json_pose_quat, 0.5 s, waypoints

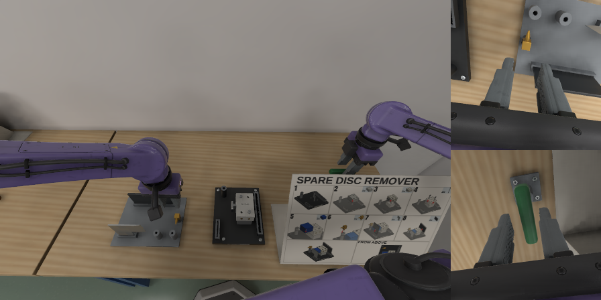R 377 -491 153, 0 0 -100, -97 26 0, 34. L 400 77 142, 0 0 -100, 26 96 0, 32. Base. Camera 125 -19 659, 63 -16 -76, -24 -97 0
{"right": {"position": [0.377, -0.491, 0.153], "rotation": [0.001, 0.610, -0.793, -0.001], "gripper": 0.034}, "left": {"position": [0.400, 0.077, 0.142], "rotation": [0.000, 0.133, 0.991, -0.002], "gripper": 0.032}, "base": [0.000, 0.000, 0.000]}

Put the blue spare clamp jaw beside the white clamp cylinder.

{"right": {"position": [0.375, -0.491, 0.126], "rotation": [-0.001, 0.606, -0.795, 0.002]}, "left": {"position": [0.400, 0.077, 0.141]}}
